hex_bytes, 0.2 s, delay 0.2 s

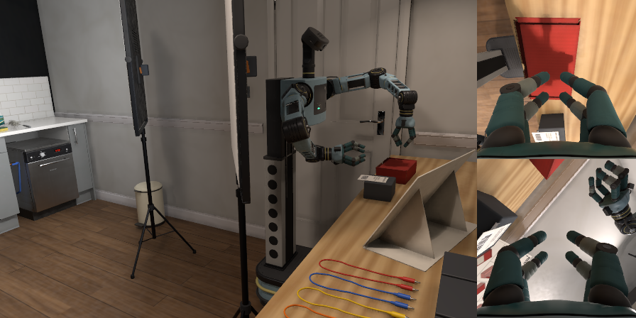R 544 411 1600, 97 -4 -25, 15 -70 69, 29, tips 19 -22 131, 19 23 131, -19 22 131, -19 -22 131. L 786 400 1726, -1 100 1, 80 1 -59, 14, tips 19 13 131, 19 -18 131, -19 -20 131, -19 13 131. Base. Camera 1392, -1 25 97, 100 4 0

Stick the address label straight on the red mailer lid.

7C77327AD8467829BCBE78008008008008008008008008008008008007D885C8167F07EA801EAB8008008008008008008008127FE800800800800800800
